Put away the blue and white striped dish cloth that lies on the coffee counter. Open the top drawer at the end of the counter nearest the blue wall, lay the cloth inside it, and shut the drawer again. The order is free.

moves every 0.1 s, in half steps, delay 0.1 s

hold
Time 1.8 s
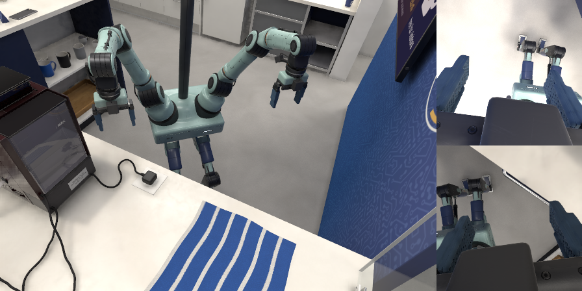C546 R431667423500600500406500466094e420625495 L580658457500600500406500466094e556631520

E510510
E531532
E555557
E566569
E555557
hold
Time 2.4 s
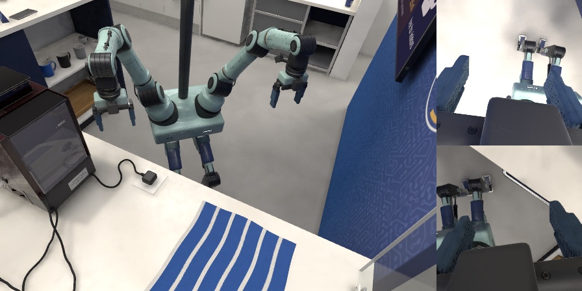C546 R431667423500600500406500466094e420625495 L580658457500600500406500466094e556631520

hold
hold
hold
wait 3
R500496500 L500496500
R500484500e500486500 L500484500e500484500
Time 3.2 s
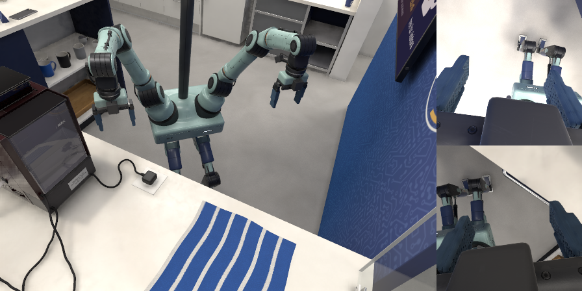C546 R431667423500600500406500466094e420625495 L580658457500600500406500466094e556631520

R500468500e498470499 L500468500e500468500
R501450498e498454499 L501450498e500450500
R501436498e499446497 L501436498e500444496
R501430498e502444496 L501430498e499442493
R501434498e502442496 L501432498e500440496
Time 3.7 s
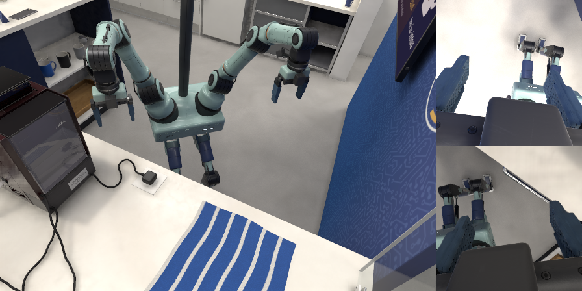C546 R431659423500600500406500466094e420617495 L580649457500600500406500466094e556623519

R499440497e501440498 L501438498e502436501
R499440497e500438500 L501440498e503432504
R499440497498500499500e499436502 L501440498498500499500e503428508
R501440498e499436502 L502440496e503428508
R501444498e499436502 L501444498e502426510
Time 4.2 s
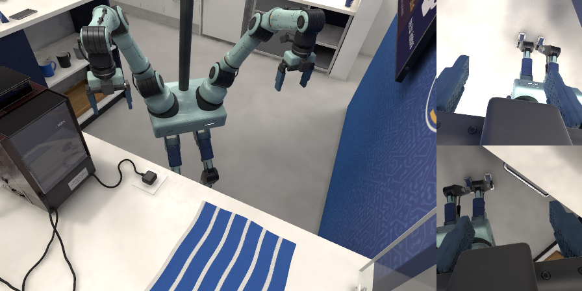C546 R431646422500600499406500466094e420605495 L580636456500600500406500466094e556609520

R501444498e500436500 L501446498e504426509
R501448498e502436501 L501448498e503424511
R500452500e501438503 L498452499e504426513
R499464502502500501500e502442505 L499464502502500501500e503428515
R498480504e500460504 L498480504e503450515
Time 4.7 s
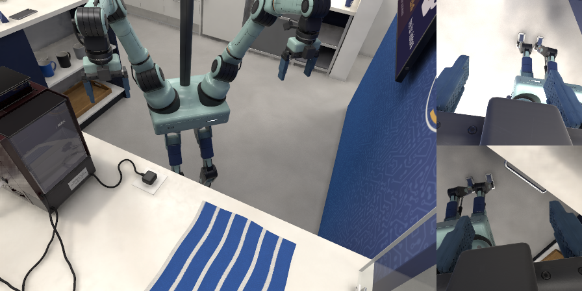C546 R431635422500600499406500466094e420592495 L580625456500600499406500466094e557595522

R498492504
L498502504
hold
L496494507
hold
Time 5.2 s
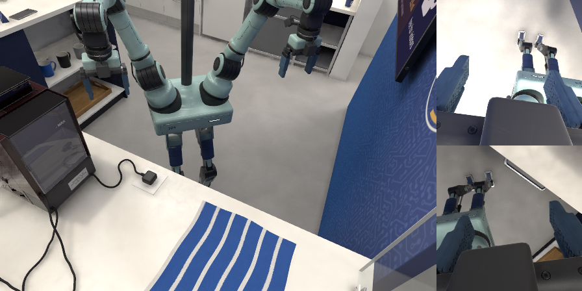C546 R431634423500600500406500466094e420589496 L580624457500600500406500466094e557591524

R503500495
L500506491499498502460
L495522484495494504460
L490544468490490511460
R500498500 L483572442485484517478
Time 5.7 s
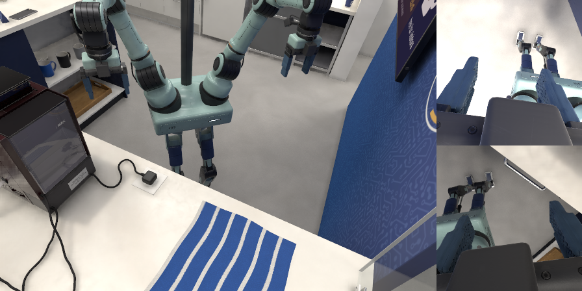C546 R431634423500600500406500466094e420589496 L580626456499600499406498465054e557591523

L477592421480478521500
L476604411478474525500
L477604409475472528500
L477606408475472528500
L479608404475472528500
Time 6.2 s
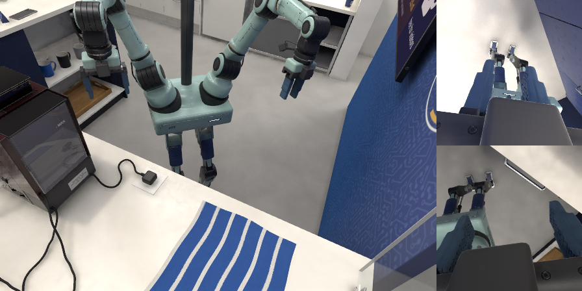C546 R431633423500600500406500466094e420589496 L575644440485598484415479452036e560593519

L480610402475472528500
L481612401474472529500
L480612402472472528500
L480610402473470527500
L477610401473470527500
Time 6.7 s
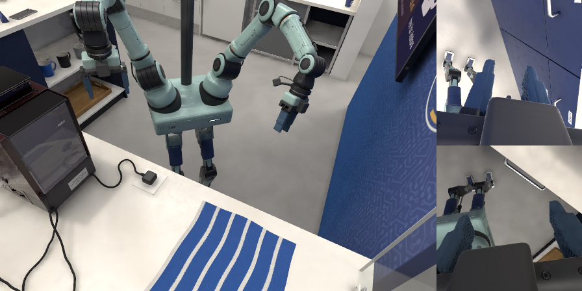C546 R431633423500600500406500466094e420589496 L571667420472589463431454443036e565597510

L475608400475470528500
L477610401475472528500
L480610402475472528500
L484610404473472527500
L487608406473472527500
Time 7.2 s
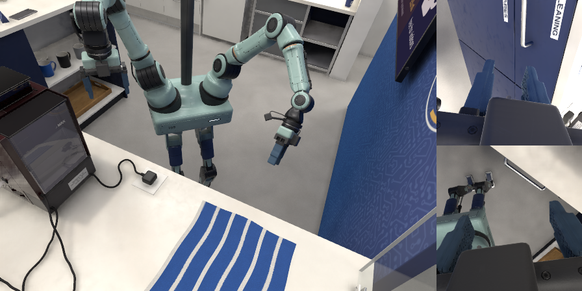C546 R431633423500600500406500466094e420589496 L567689401465575443453434442036e573609496

L488600413476474526500
L489586425477476522500
L491564444483482516500
L495542461487486512500
L499520479
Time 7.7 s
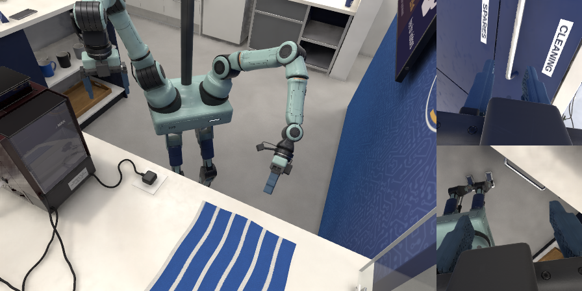C546 R431633423500600500406500466094e420589496 L565707385466560427474420446036e586630489

hold
hold
hold
L493510483
L485522468
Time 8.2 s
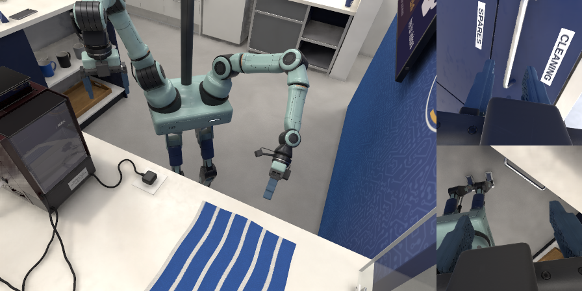C546 R431633423500600500406500466094e420589496 L565709384466557425477418448036e588633489

L476532450
L471536443
L468536439
L470538440
L470538440
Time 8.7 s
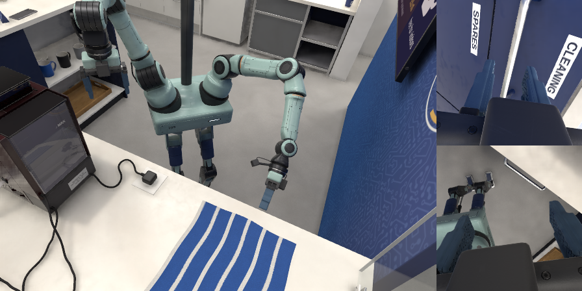C546 R431633423500600500406500466094e420589496 L560715373466557425477418448036e583641478

L473538443
L476532450
L483524458
L491514473
L496506487
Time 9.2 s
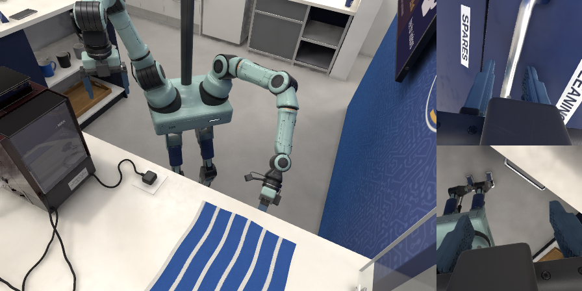C546 R431633423500600500406500466094e420589496 L555722363466557425477418448036e576648469

hold
hold
hold
L500500500500500500464
hold
hold
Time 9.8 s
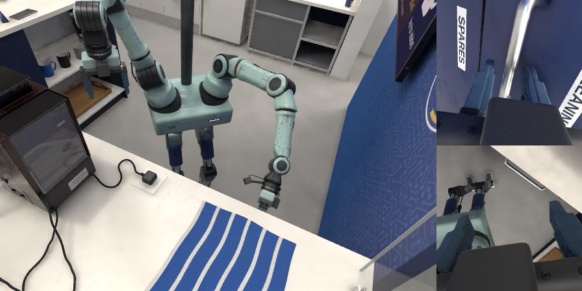C546 R431633423500600500406500466094e420589496 L555722362466557425477418448016e576648469

hold
hold
hold
R511506492498500499500 L505498507
R527514478496500498500 L513498527
R555528458491498495500 L526498554
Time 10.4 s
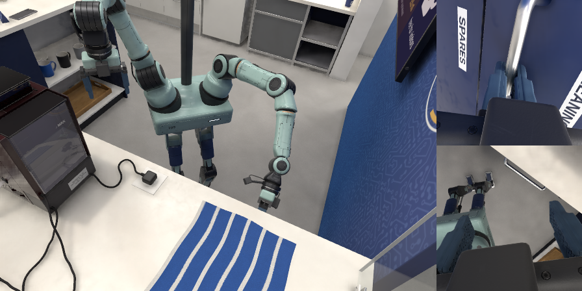C546 R431634422500600499406500466094e420589495 L555723362466557425476418448012e577648470

R580538440485498495500 L540498584
R598548427481496493500 L548498603
R608552420479496492500 L553498612
R611554415478496491500 L552498614
R613554414478496491500 L552498614
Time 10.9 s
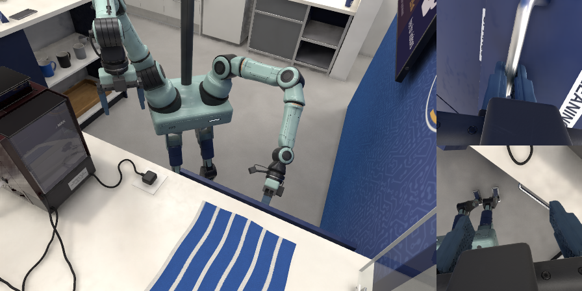C546 R448642409505599490407500464094e423590485 L563723379467557425476418448012e592646487

R613556414478496491500 L552498614
R614556412478496491500 L551498616
R613554414478496491500 L549498615
R614554412478496491500 L549498615
R613554414479496492500 L547498614
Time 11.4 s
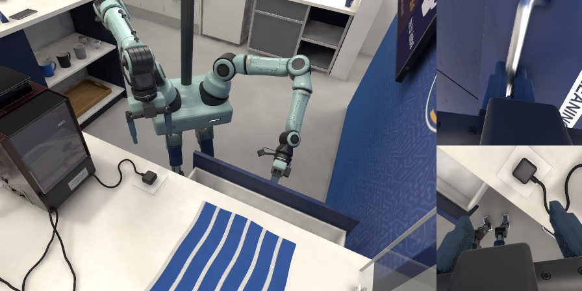C546 R471653392511596476408501462094e429593470 L573723402467557425476418448012e602644508

R613554414479496492500 L547498614
R612554413479496492500 L546498616
R612552413479496492500 L546498616
R609552414479496492500 L544498612
R604550419481496493500 L540498606
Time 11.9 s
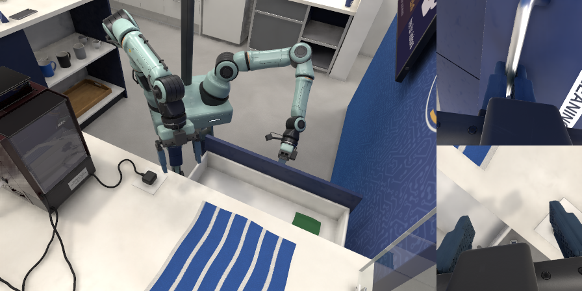C546 R495664375517592464409500459094e442600454 L584723424467557425476418448012e604640528

R590544429483498494500 L532498591
R570532446487498495500 L522498572
R545520465 L509498547
R522510480495500497500 L500498527
R506504492496500498500
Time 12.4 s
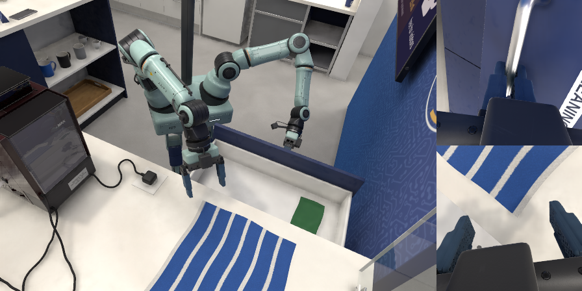C546 R511672363520588456410500457094e452608446 L591723439467557425476418448012e602637537

hold
hold
L489498503
R499498497
R505502478496500498500
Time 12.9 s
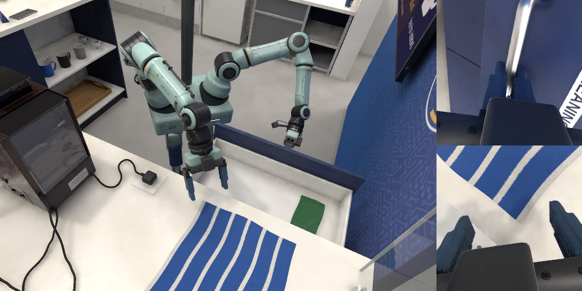C546 R511672362521587455409500457094e452608446 L592723440467557425475418448012e602636537

R511508452493502496500
R519518420489502495500
R522524399485504495500
R522532404487504495500
R519536422488502496500
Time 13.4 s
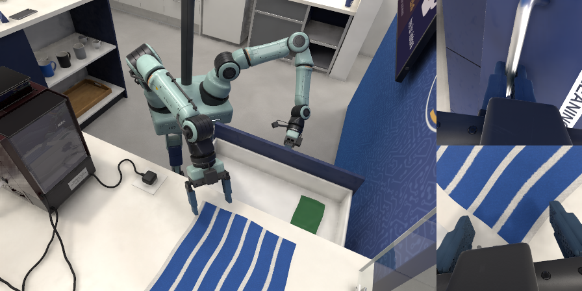C546 R515676348523583449409500459094e458618438 L592723440467558425475418448012e602636537

R517540446
R512540463
R506528480
R502514492
hold
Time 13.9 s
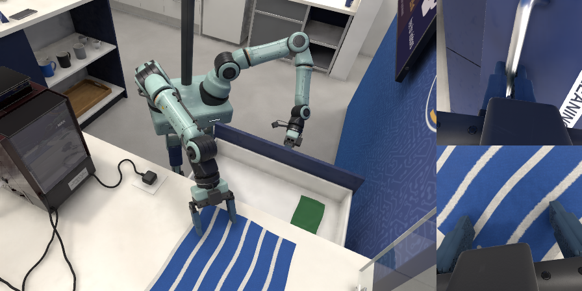C546 R518683340523581447409499459094e463626433 L592723440467557425475418448012e602636537

R497500501
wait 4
R496498503
hold
hold
R497498501
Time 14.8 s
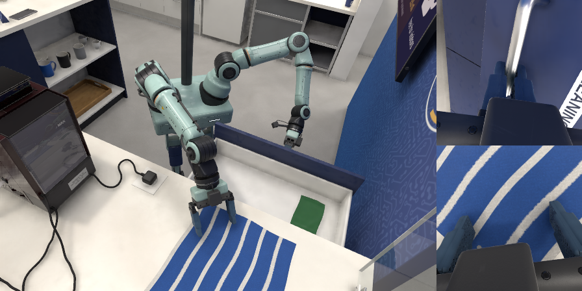C546 R518683340523581447409499459094e463626433 L592723440467557425475418448012e602636537

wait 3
R497500501
R497504501
R497506501
R499508502
R499506502
hold
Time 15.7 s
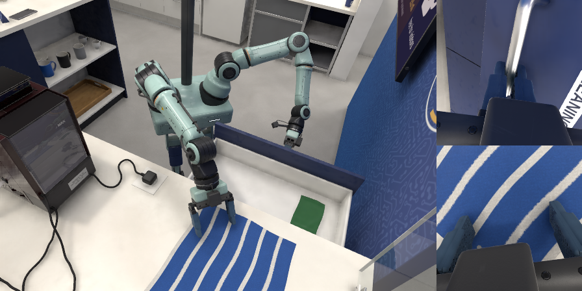C546 R518684340523581447409499459094e463626433 L592723440467557425475418448012e602636537

hold
R497502501
hold
hold
R497502501500500500500
R497504501
R497506501
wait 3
R497506501500500500492
hold
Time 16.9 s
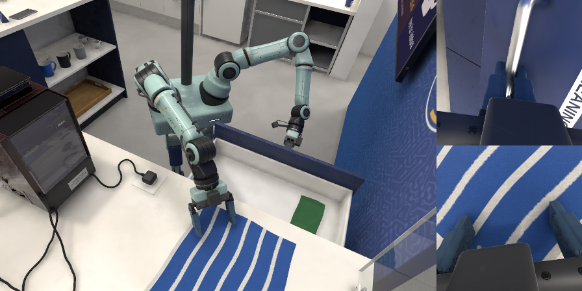C546 R518684340524581446409500459089e462626433 L592723440467557425475418448012e602636537

R497508501500500500492
hold
R497506501502500501492
hold
R497508501502500501492
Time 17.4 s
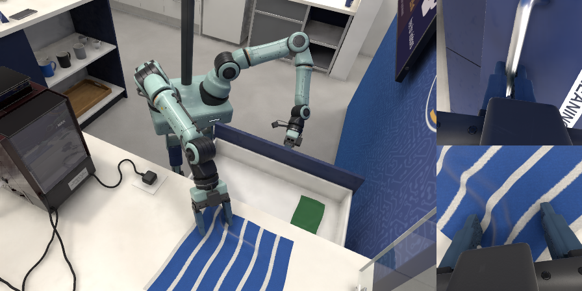C546 R518684340524581446409500459074e462626433 L592723440467557425475418448012e602636537

hold
R497508501502500501492
hold
R497508501502500501492
hold
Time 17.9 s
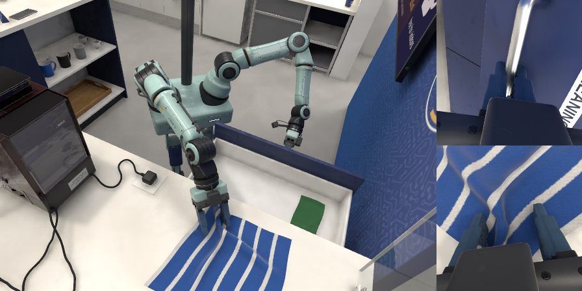C546 R518684340524581446409500459050e462626433 L592723440467557425475418448012e602636537

R497508501500502500492
hold
R497506501502500501492
R497508501502500501500
R497508501502500501492
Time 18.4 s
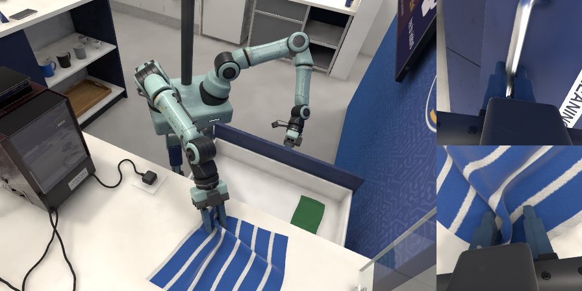C546 R518684340524581446409500459035e462626433 L592723440467557425475418448012e602636537

hold
R497508501502500501492
hold
R497506501502500501492
hold
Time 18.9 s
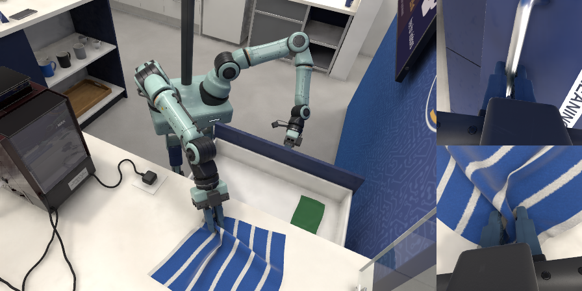C546 R518684340524581446409500459012e462626433 L591723440467557425475418448012e602636537

R497508501500500500496
hold
R497508501500500500497
hold
hold
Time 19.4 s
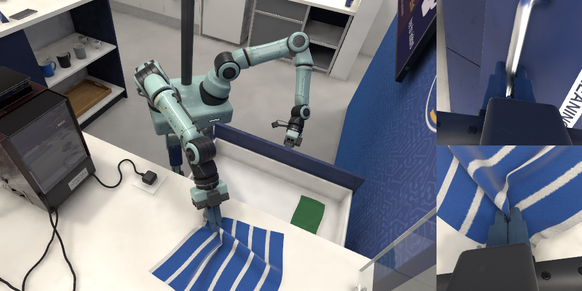C546 R518684340524581446409500459005e462626433 L591723440467557425475418448012e602636537

hold
R497504501
R499484506500498500500
R503460511500496500500
R507420517496494498500
R512390524495492497500
R523374539491490495500
R536372552491488495500
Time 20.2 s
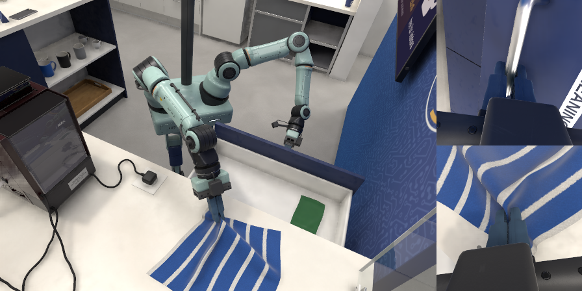C546 R520669343527579445410500455005e461620437 L591723440467557425475418448012e602636537

R553376563489488495500
R567382570488488494500
R576392579487488491500
R582404587487488491500
R583412592487488491500
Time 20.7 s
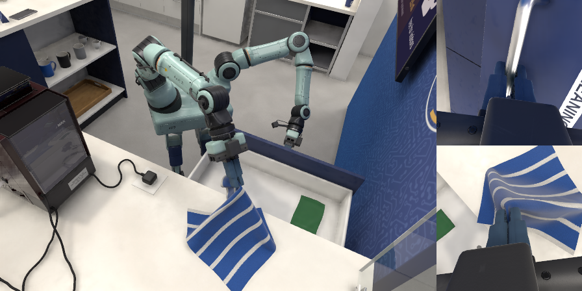C546 R533646358536573441414500448005e461608447 L591723440467557425475418448012e602636537

R584416595487490491500
R586420595487490491500
R585424597488490492500
R586424595488490492500
R583424592488490492500
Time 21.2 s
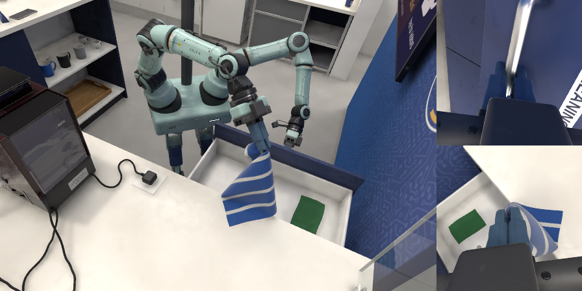C546 R550630377544565438418500442005e464601457 L591723440467557425475418448012e602636537

R575428581488490492500
R567438572490492493500
R549452554492494494500
R535464541
R518476523
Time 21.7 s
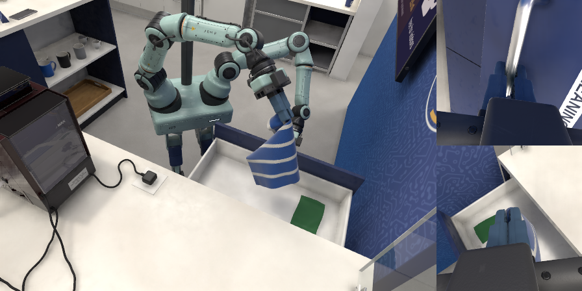C546 R563618391550559437422500438005e469598464 L591723440467557425475418448012e602636537

R507488513498498499500
hold
hold
hold
hold
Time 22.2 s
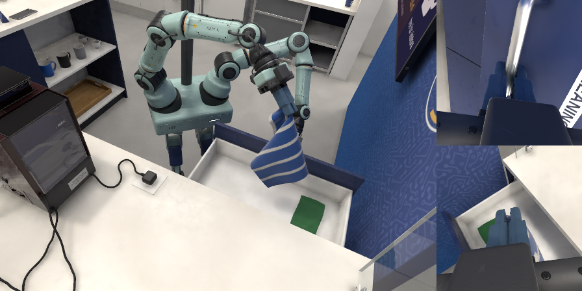C546 R564617392551558437422500437005e469598464 L591723440467557425475418448012e602636537

hold
R503522499502500501500
R507550499504500502500
R513588497506500505500
R517614497508500506500e514518480
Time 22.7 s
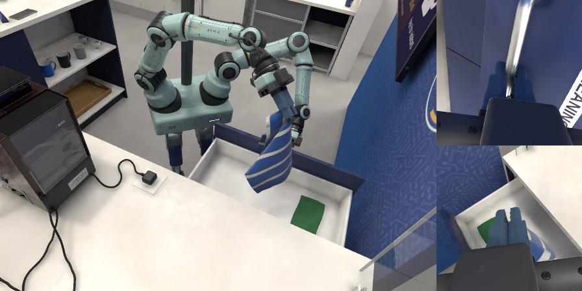C546 R565623392550560437422500437005e470599463 L591723440467557425475418448012e602636537

R520630497510500507500
R520638497510500507500
R515644501512500508500
R506648505512500508500
R496646507513500509500
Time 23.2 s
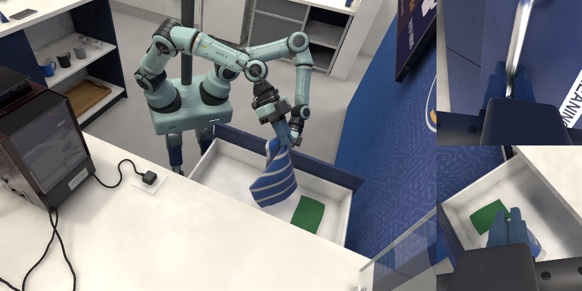C546 R569651391546567442422500438005e475604459 L591723440467557425475418448012e602636537

R487640509512500511500
R473632513514500512500
R464630522516500513500
R455626526518500514500
R451622531518500514500
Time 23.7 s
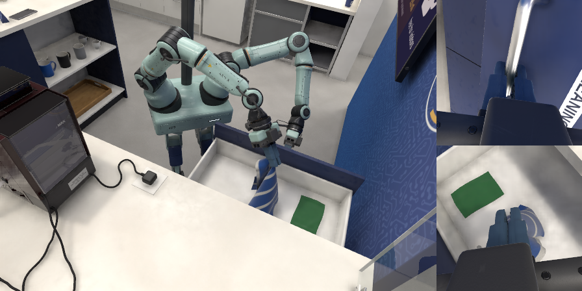C546 R565678394541576449422500438005e478607456 L591723440467557425475418448012e602636537

R445620533518500514500
R442618535518500514500
R437616535518500514500
R436614533520500514500
R436610533518500514500e498524472
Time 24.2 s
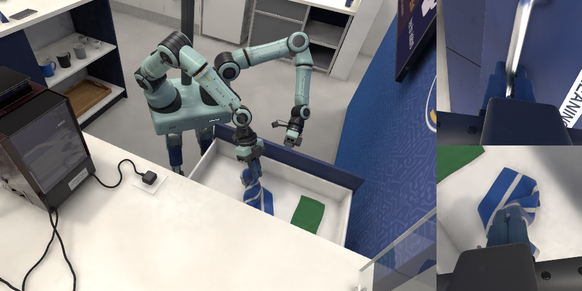C546 R553702401533585459422500437005e479610454 L591723440467557425475418448012e602636537

R434610532518500514500e501528471
R438608529518500514500
R443604525516500513500
R455586518512500511500
R466564514510500507500
